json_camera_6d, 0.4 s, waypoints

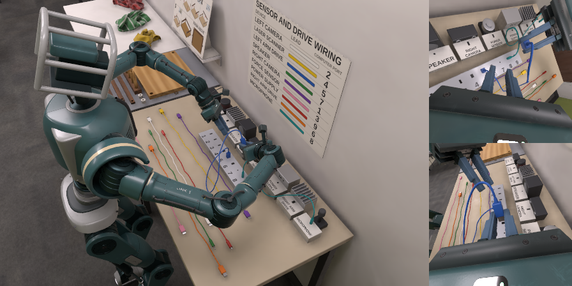R 117 9 1402, -41 -17 90, 88 -32 35, 16. L 43 -50 1450, 53 80 28, -21 44 -87, 22. Base. Camera 1167, 0 -72 -70
{"right": {"position": [0.117, 0.009, 1.402], "rotation": [-0.227, -0.932, -0.281, 0.882, -0.319, 0.346], "gripper": 0.016}, "left": {"position": [0.043, -0.050, 1.450], "rotation": [0.821, -0.405, -0.403, -0.211, 0.441, -0.872], "gripper": 0.022}, "base": [0.000, 0.000, 0.000]}

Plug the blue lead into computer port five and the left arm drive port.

{"right": {"position": [0.097, -0.016, 1.429], "rotation": [-0.222, -0.932, -0.288, 0.886, -0.316, 0.339], "gripper": 0.000}, "left": {"position": [0.043, -0.047, 1.419], "rotation": [0.716, -0.695, 0.055, 0.306, 0.243, -0.921], "gripper": 0.022}, "base": [0.000, 0.000, 0.000]}
